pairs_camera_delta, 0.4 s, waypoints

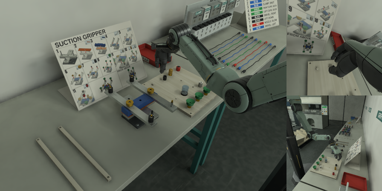R 86 -139 1107, -8 76 64, -16 -64 75, 29, tips 19 32 148, 30 80 150, 8 80 149, -13 49 79. Base. Camera 669, 6 -78 -62

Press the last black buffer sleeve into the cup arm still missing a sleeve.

position x=+29 y=+19 z=+51 rotation rx=+0.4 ry=+7.1 rz=+4.8 grip=+1 thumb thumb_x=+0 thumb_y=+0 thumb_z=+0 index index_x=+0 index_y=+0 index_z=+0 middle middle_x=+0 middle_y=+0 middle_z=+0 ring ring_x=+0 ring_y=+0 ring_z=+0 | base forward=+0 left=+0 turn_left=+0.0
